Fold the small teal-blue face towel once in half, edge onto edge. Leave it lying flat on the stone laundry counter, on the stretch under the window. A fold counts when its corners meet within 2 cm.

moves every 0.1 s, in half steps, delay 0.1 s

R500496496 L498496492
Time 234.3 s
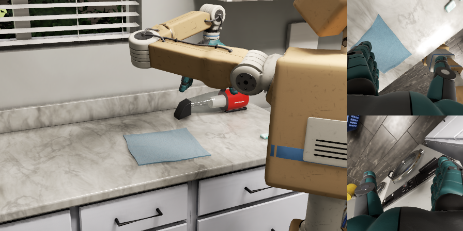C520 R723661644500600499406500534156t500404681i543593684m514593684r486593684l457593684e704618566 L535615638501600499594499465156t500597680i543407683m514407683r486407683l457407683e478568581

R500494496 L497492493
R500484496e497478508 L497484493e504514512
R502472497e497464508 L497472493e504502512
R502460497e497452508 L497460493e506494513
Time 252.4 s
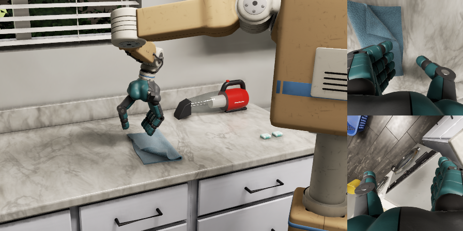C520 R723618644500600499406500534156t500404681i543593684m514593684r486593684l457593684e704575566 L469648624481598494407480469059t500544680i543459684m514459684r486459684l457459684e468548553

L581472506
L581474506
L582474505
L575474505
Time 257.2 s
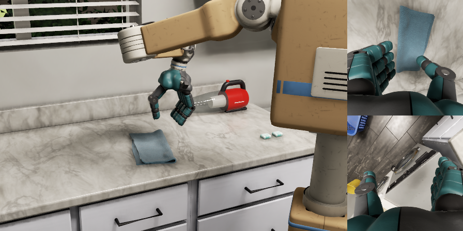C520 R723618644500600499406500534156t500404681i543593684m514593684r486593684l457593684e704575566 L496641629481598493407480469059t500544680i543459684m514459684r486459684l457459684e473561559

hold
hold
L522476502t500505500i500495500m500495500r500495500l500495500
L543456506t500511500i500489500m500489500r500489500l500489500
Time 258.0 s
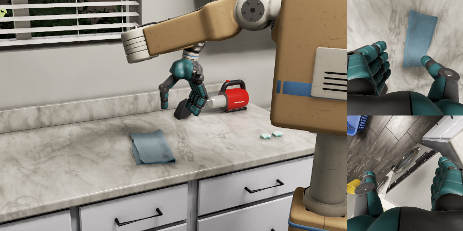C520 R723618644500600499406500534156t500404681i543593684m514593684r486593684l457593684e704575566 L508630631481598494407480468093t500560681i543441684m514441684r486441684l457441684e475562564

L528470501498500499500t500520500i500484500m500484500r500484500l500484500
Lt500519499i500483499m500483499r500483499l500483499
Lt500517500i500487500m500487500r500487500l500487500
Lt500515500i500489500m500489500r500489500l500489500
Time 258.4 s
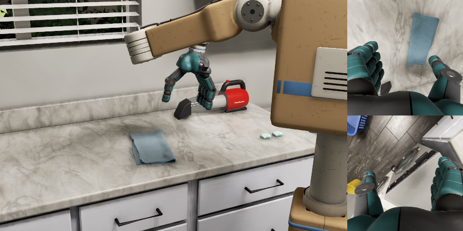C520 R723618644500600499406500534156t500404681i543593684m514593684r486593684l457593684e704575566 L513625632482598494407480469136t500581681i543420684m514420684r486420684l457420684e477563568

Li500494501m500494501r500494501l500494501
Li500494500m500494500r500494500l500494500
Lt500505499i500495499m500495499r500495499l500495499
Li500496499m500496499r500496499l500496499
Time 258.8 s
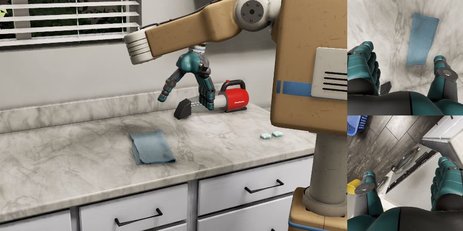C520 R723618644500600499406500534156t500404681i543593684m514593684r486593684l457593684e704575566 L513626632482598493407481469156t500594681i543409684m514409684r486409684l457409684e477563568

hold
hold
hold
hold
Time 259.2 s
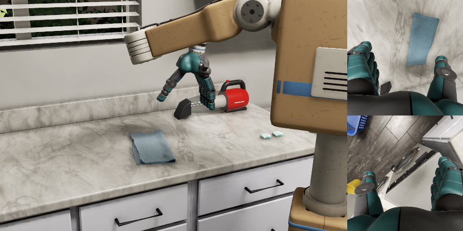C520 R723618644500600499406500534156t500404681i543593684m514593684r486593684l457593684e704575566 L513626632482598493407481469156t500597680i543407683m514407683r486407683l457407683e477563568

hold
hold
hold
hold
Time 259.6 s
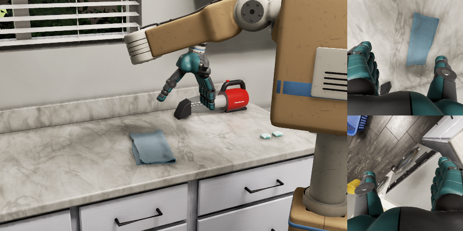C520 R723618644500600499406500534156t500404681i543593684m514593684r486593684l457593684e704575566 L513626632482598493407481469156t500597680i543406683m514406683r486406683l457406683e477563568

done
